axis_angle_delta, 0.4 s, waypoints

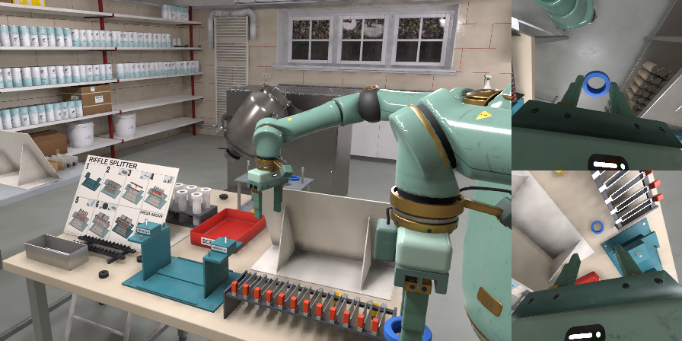R 445 -509 235, 0 0 -100, 79 61 0, 64. L 388 200 373, 0 0 -100, 42 91 0, 48. Base. Camera 603 591 663, -11 -96 -27, -99 11 1

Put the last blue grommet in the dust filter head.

right position: -0.1 -0.1 -16.0; rotation: -0.15 -0.98 -0.16 0.4
left position: 0.0 0.0 0.0; gripper: 4.3
base: 0.0 0.0 0.0
